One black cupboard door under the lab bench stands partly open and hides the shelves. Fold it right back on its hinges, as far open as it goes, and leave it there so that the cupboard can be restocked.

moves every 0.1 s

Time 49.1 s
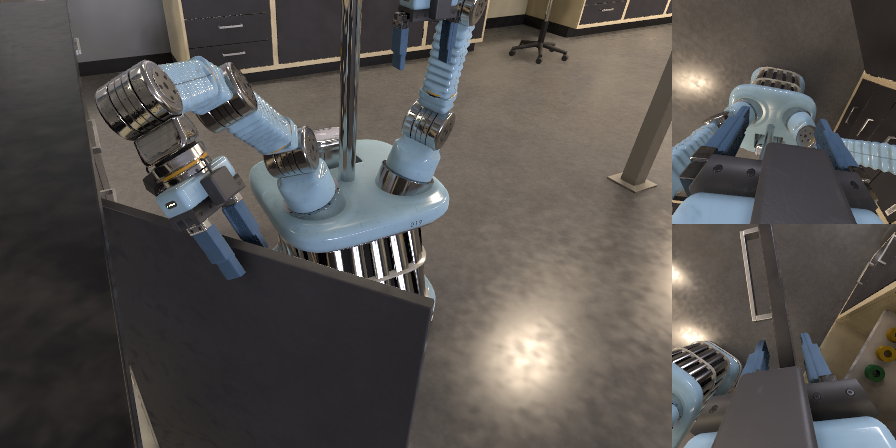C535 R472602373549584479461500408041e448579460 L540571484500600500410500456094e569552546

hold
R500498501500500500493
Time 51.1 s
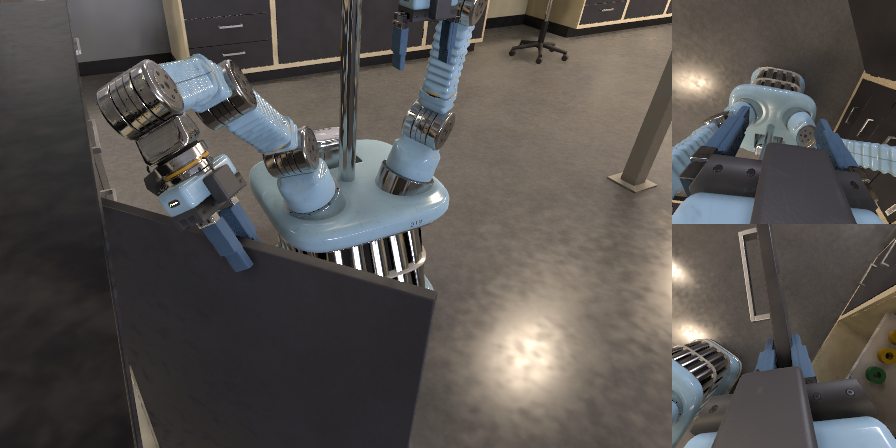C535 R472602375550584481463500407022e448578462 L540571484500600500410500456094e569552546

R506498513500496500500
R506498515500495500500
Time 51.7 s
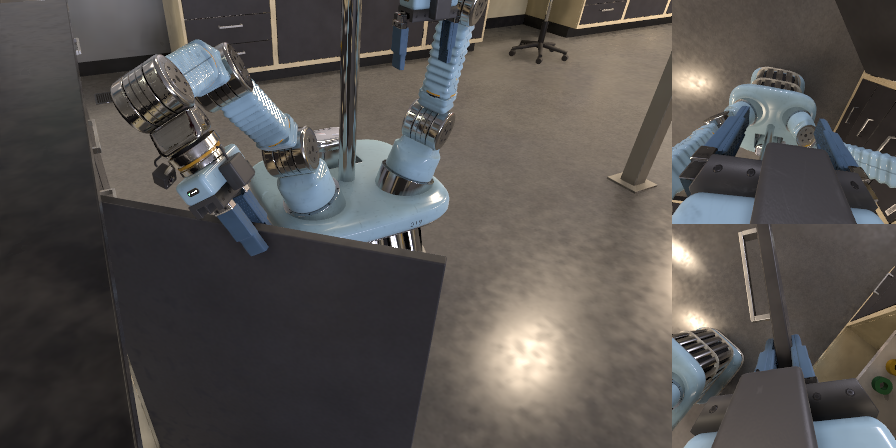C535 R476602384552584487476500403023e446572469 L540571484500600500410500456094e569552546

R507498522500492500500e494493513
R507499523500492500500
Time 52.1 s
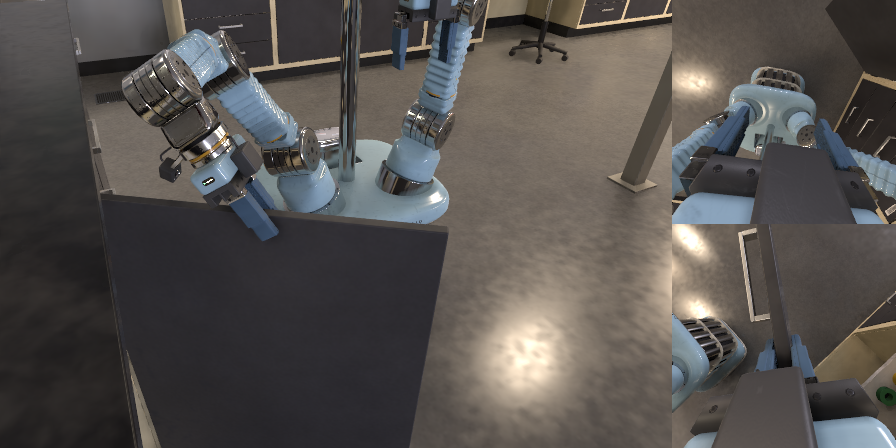C535 R478602393554584494488500401023e444569475 L540571484500600500410500456094e568552546

R505499525501491500500
R504499525500491500500
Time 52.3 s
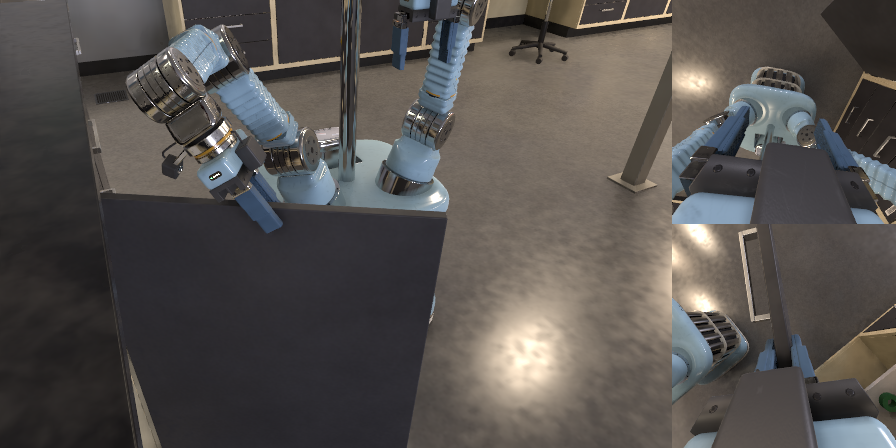C535 R478602398554584498495501400023e443567478 L540571484500600500410500456094e568552546

R504499526500491500500
R503499525500491500500
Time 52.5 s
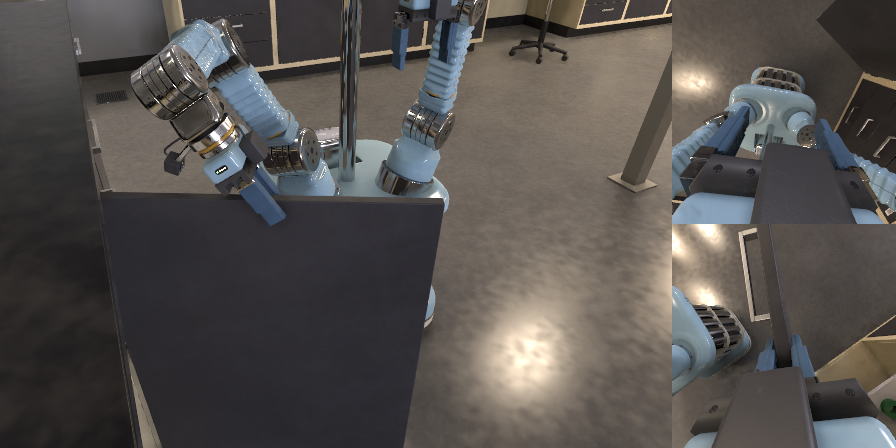C535 R478602403554584501502500400023e443565481 L540571484500600500410500456094e568552546

R502499525500491500500
R501499524500492500500
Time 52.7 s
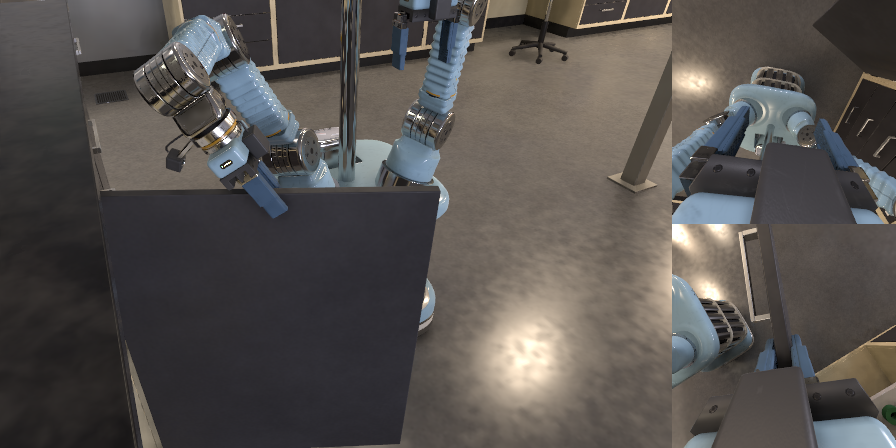C535 R478602408554584505508500400023e443564484 L540571484500600500410500456094e568552546

R501499524500492500500
R500499523500492500500
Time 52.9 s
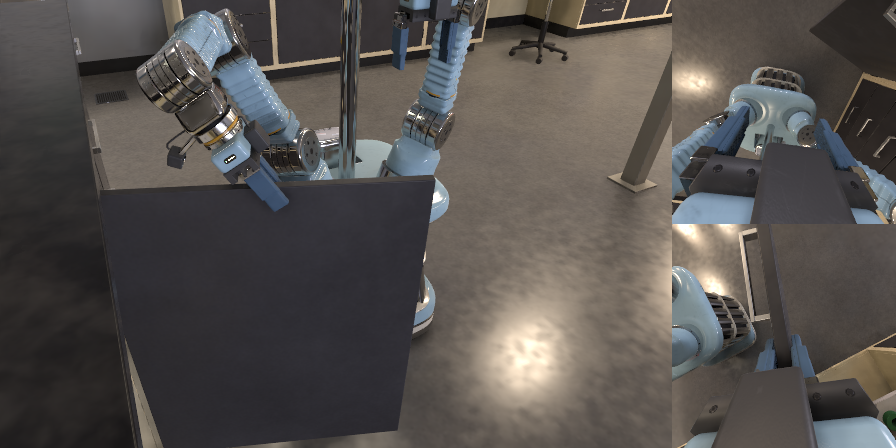C535 R478602412553584508515500401023e444562487 L540571484500600500410500456094e568552546

R500499522500492500500
R500499520500493500500
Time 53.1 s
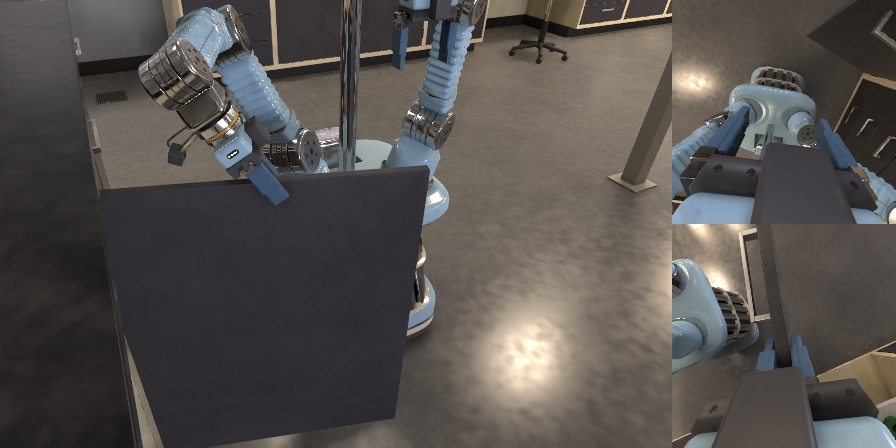C535 R477602416553584511520500402023e444561489 L540571484500600500410500456094e568552546

R500499519500494500500
R500499517500495500500
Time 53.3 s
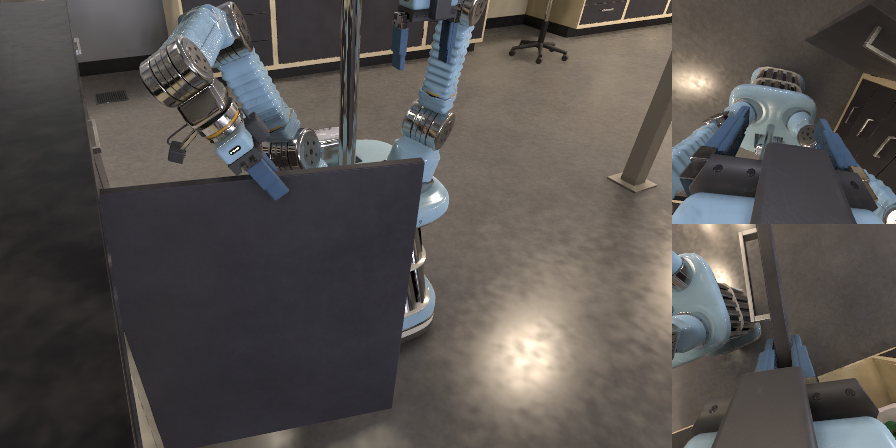C535 R477602420552584514525500403023e444560492 L540571484500600500410500456094e568552546

R500499515500495500500
R500498513501496500500
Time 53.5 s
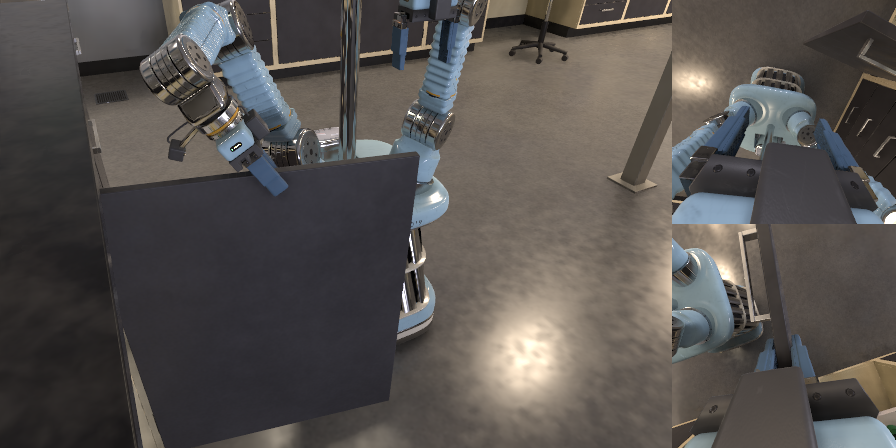C535 R476602423551584516529500404023e445559493 L540571484500600500410500456094e569552546

R501498511500497500500
R501498508500498500500
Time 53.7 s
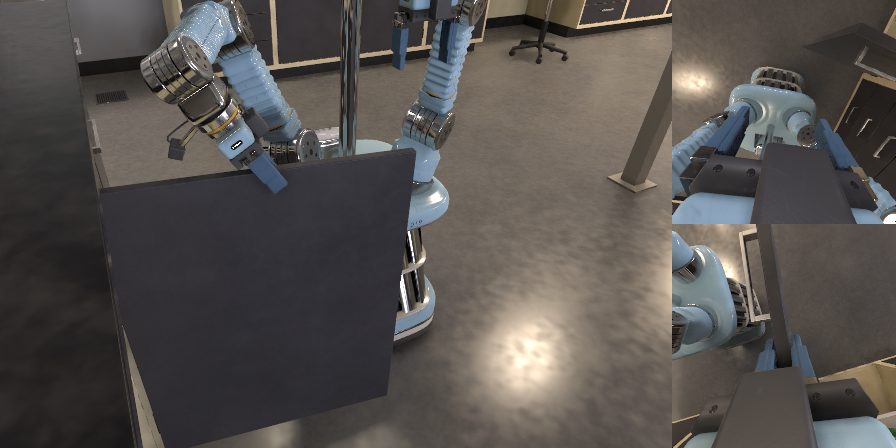C535 R475602425551584518532501405023e445559494 L540571484500600500410500456094e569552546

R502498506
hold
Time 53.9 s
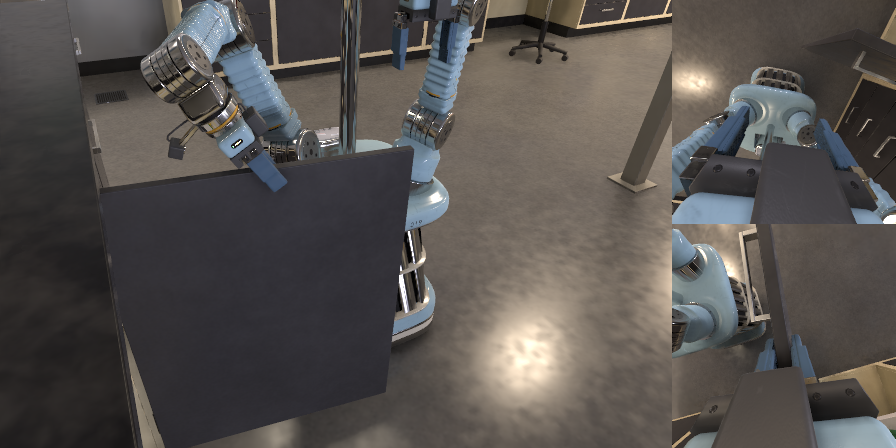C535 R475602426551584518533501405023e445558495 L540571484500600500410500456094e569552546

hold
hold
R503498504500500500500
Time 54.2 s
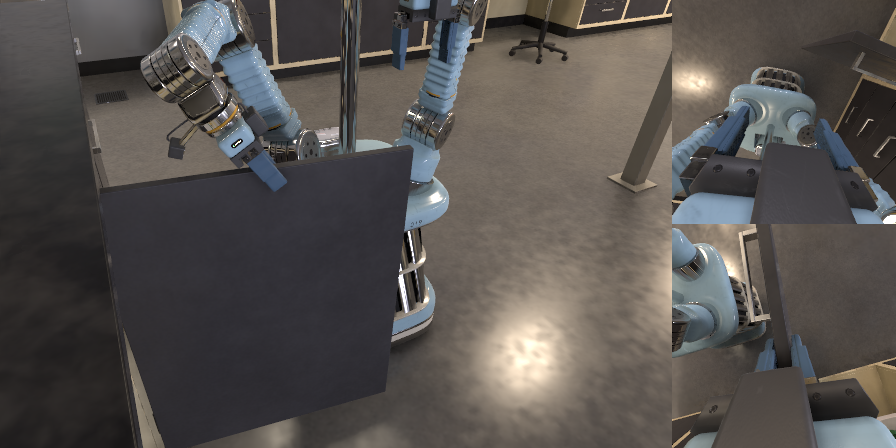C535 R475602426551584518533501406022e445558495 L540571484500600500410500456094e569552546

R502498506500499500500
R501498509500497500500
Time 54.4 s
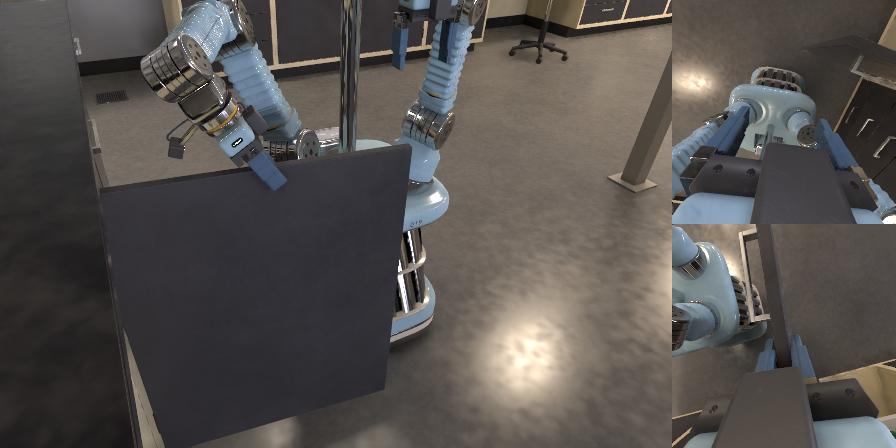C535 R475602427550584519534501406022e445558496 L540571484500600500410500456094e569552546

R500498511500496500500
R499498513500496500500
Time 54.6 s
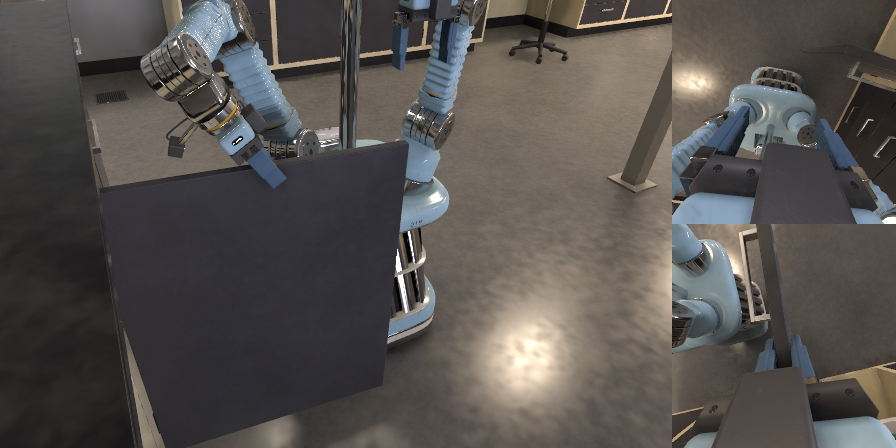C535 R474602429550584521537501407022e445558497 L540571484500600500410500456094e569552546

R499498513500496500500
R500498511500497500500
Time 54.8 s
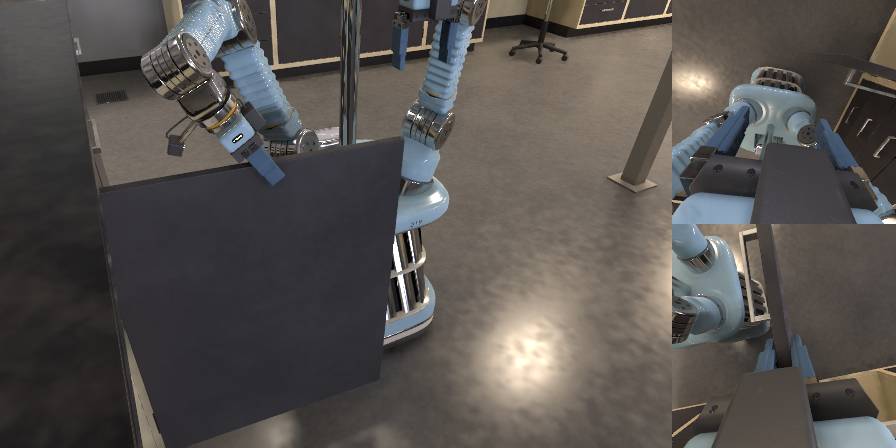C535 R473602431549584522540501408022e446557498 L540571484500600500410500456094e569552546

R501498508500498500500
hold
